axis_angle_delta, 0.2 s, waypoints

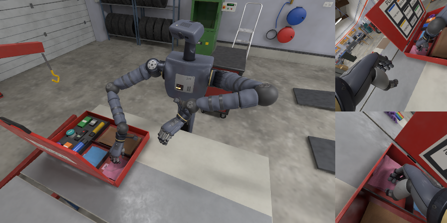R 543 -294 42, 0 -1 -100, 100 -5 0, 24, tips 15 27 124, 21 66 125, 4 67 125, -12 67 121, -28 69 110. L 480 4 318, 14 -11 -98, -77 62 -18, 39, tips 15 -20 124, 21 -74 125, 4 -74 126, -13 -74 122, -27 -77 109. Base. Camera 972 177 982, -70 -24 -67, -33 95 1

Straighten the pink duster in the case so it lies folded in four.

right position: -0.1 0.0 -0.3; rotation: 0.00 0.02 -1.00 0.3; gripper: 1.8; thumb: 0.0 0.4 0.0; index: 0.0 -0.3 -0.1; middle: 0.0 -0.1 0.0; ring: 0.0 -0.1 0.0; little: 0.0 -0.1 0.0
left position: 0.0 0.0 0.0; gripper: 3.9; thumb: 0.0 0.0 0.0; index: 0.0 0.0 0.0; middle: 0.0 0.0 0.0; ring: 0.0 0.0 0.0; little: 0.0 0.0 0.0
base: 0.0 0.0 0.0
